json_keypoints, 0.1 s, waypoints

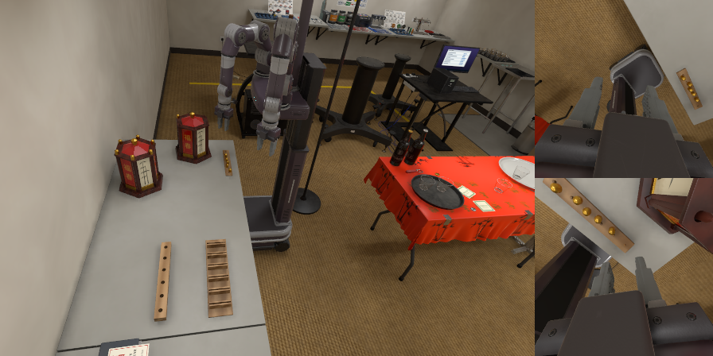R 303 2 204, 0 -1 -100, 82 -58 1, 32. L 146 425 341, 0 0 -100, 70 -71 0, 56. Base. Camera 435 1521 1105, -22 -74 -63, -98 18 13
{"right": {"points": [302.1, 2.5, 323.8, 281.5, 16.7, 203.6, 323.6, -13.2, 204.0]}, "left": {"points": [145.3, 425.3, 460.8, 172.6, 398.3, 340.9, 119.0, 452.3, 340.7]}, "base": [0.0, 0.0, 0.000]}

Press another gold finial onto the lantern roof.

{"right": {"points": [285.6, 20.5, 212.5, 265.0, 35.6, 92.4, 307.0, 5.6, 92.5]}, "left": {"points": [145.4, 425.0, 460.8, 172.7, 398.0, 340.9, 119.1, 451.9, 340.7]}, "base": [-0.8, -0.5, 0.000]}
